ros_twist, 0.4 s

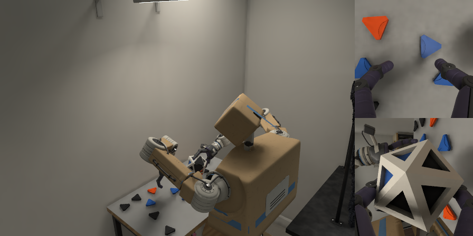R 423 -120 152, 10 94 -32, -1 -32 -95, 87, tips 0 -50 146, 0 53 146. L 480 56 84, 22 -18 -96, -44 -90 7, 65, tips 0 41 146, 0 -41 147. Base. Camera -529 935 1020, 67 -64 -38, -71 -70 -5

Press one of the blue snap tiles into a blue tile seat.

right_twist: {linear: {x: -0.011, y: -0.035, z: 0.020}, angular: {x: 0.14, y: -0.36, z: 0.08}}
right_gripper: {position: 0.072}
right_thumb: {thumb_x: 0.000, thumb_y: 0.000, thumb_z: 0.000}
right_index: {index_x: 0.000, index_y: 0.000, index_z: 0.000}
left_twist: {linear: {x: 0.006, y: -0.109, z: -0.086}, angular: {x: 0.10, y: 0.04, z: 0.00}}
left_gripper: {position: 0.066}
left_thumb: {thumb_x: 0.000, thumb_y: 0.000, thumb_z: 0.000}
left_index: {index_x: 0.000, index_y: 0.000, index_z: 0.000}
cmd_vel: {linear: {x: 0.000, y: 0.000}, angular: {z: 0.000}}
